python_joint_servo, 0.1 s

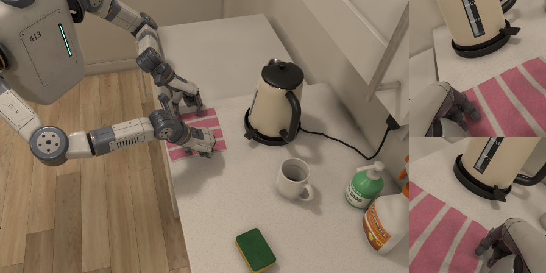R joints 64 10 -77 68 -116 49 -166, 507 96 925, -10 12 -99, 71 70 1, 28, tips 15 16 124, 15 76 125, 6 43 74, -10 40 66, -21 39 60. L joints 6 45 -31 131 6 -90 94, 396 204 925, 20 -21 -96, -73 -69 0, 30, tips 15 -13 125, 15 -73 125, 6 -43 74, -10 -40 66, -22 -39 59. Torso joints 650. Camera 869 -461 1782, -34 55 -77, 85 53 0
right.servo_j([1.116, 0.179, -1.352, 1.188, -2.026, 0.852, -2.900])
right.gripper.move(0.028)
right.move_thumb(0.015, 0.016, 0.124)
right.move_index(0.015, 0.076, 0.125)
right.move_middle(0.006, 0.043, 0.074)
right.move_ring(-0.010, 0.040, 0.066)
right.move_little(-0.021, 0.039, 0.060)
left.servo_j([0.102, 0.789, -0.533, 2.284, 0.096, -1.572, 1.633])
left.gripper.move(0.030)
left.move_thumb(0.015, -0.013, 0.125)
left.move_index(0.015, -0.073, 0.125)
left.move_middle(0.006, -0.043, 0.074)
left.move_ring(-0.010, -0.040, 0.066)
left.move_little(-0.022, -0.039, 0.059)
torso.move(0.650)

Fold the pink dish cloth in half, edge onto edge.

right.servo_j([1.112, 0.175, -1.355, 1.175, -2.023, 0.852, -2.907])
right.gripper.move(0.027)
right.move_thumb(0.015, 0.015, 0.124)
right.move_index(0.015, 0.071, 0.125)
right.move_ring(-0.011, 0.041, 0.066)
left.servo_j([0.100, 0.784, -0.543, 2.272, 0.079, -1.566, 1.634])
left.gripper.move(0.027)
left.move_thumb(0.015, -0.013, 0.124)
left.move_index(0.015, -0.068, 0.125)
left.move_ring(-0.010, -0.041, 0.066)
left.move_little(-0.021, -0.039, 0.059)
